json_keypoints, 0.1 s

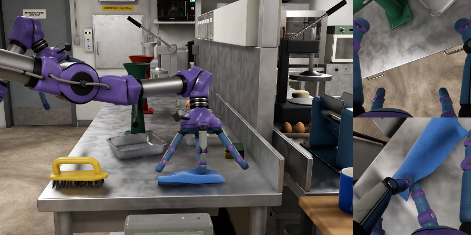R 706 -464 913, -27 -33 -91, 60 68 -42, 0, tips 0 -8 181, 128 0 172, 0 7 182, -128 0 172. L 629 153 1092, 47 -23 -85, -37 -93 5, 195, tips 0 110 179, 110 0 179, 0 -110 179, -110 0 179. Camera -88 -1166 1308, 68 70 -22, 71 -70 0
{"right": {"points": [738.9, -425.1, 1021.5, 700.3, -471.0, 917.1, 712.3, -457.4, 908.6], "thumb": [0.0, -8.2, 180.6], "index": [128.3, 0.0, 171.6], "middle": [0.3, 6.6, 182.3], "ring": [-127.9, 0.0, 171.8]}, "left": {"points": [573.4, 180.3, 1194.1, 589.6, 52.7, 1096.9, 668.8, 252.7, 1086.2], "thumb": [0.0, 109.7, 178.8], "index": [109.8, 0.0, 178.8], "middle": [0.1, -109.8, 178.8], "ring": [-109.8, 0.0, 178.8]}}

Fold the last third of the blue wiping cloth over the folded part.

{"right": {"points": [742.6, -418.0, 1023.6, 703.2, -467.4, 920.7, 719.1, -449.7, 909.5], "thumb": [0.0, -19.7, 179.0], "index": [140.8, 0.0, 162.0], "middle": [0.3, 13.2, 177.9], "ring": [-142.0, 0.0, 161.2]}, "left": {"points": [573.5, 180.4, 1194.1, 589.7, 52.7, 1097.0, 668.9, 252.7, 1086.1]}}
